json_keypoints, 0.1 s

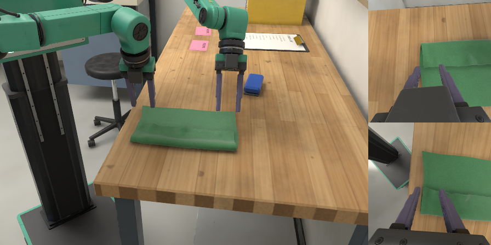R 329 172 79, -16 16 -97, 68 73 0, 40. L 483 342 77, 39 -35 -85, -67 -74 0, 40. Camera 1023 -213 531, -67 50 -55, 60 80 1
{"right": {"points": [348.8, 153.4, 195.8, 308.4, 150.1, 78.9, 349.9, 194.2, 79.0]}, "left": {"points": [435.6, 384.0, 179.2, 462.6, 319.2, 77.4, 502.8, 363.9, 77.3]}}

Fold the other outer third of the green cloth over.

{"right": {"points": [333.6, 158.7, 191.5, 283.0, 164.9, 78.7, 324.4, 208.9, 78.8]}, "left": {"points": [429.9, 396.9, 186.7, 444.2, 343.4, 76.1, 484.3, 388.2, 76.0]}}
